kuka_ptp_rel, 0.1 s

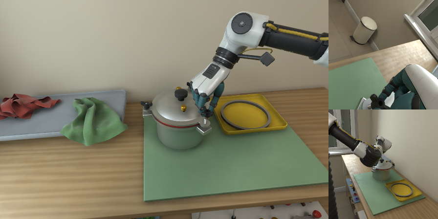R joints 2 55 101 87 -79 -59, 390 -383 957, 0 0 -100, 38 92 0, 5, tips 16 33 124, 16 60 125, 7 45 63, -10 43 56, -22 42 51. Torso joints 455. Base. Camera 233 46 1321, 46 -63 -62, -83 -56 -5

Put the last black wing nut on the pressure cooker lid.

PTP_REL {A1 0.19, A2 -0.58, A3 -0.25, A4 -0.52, A5 -0.25, A6 -0.16}
GRIP(0.0)
